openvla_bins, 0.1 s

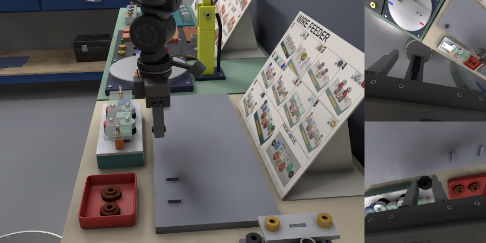R -50 12 851, 2 88 47, 10 47 -88, 29. L -174 -470 1015, 2 88 47, 38 43 -82, 110. Camera 504, -2 -88 -47

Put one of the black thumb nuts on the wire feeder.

122 123 125 128 128 128 58 128 128 128 128 128 128 255
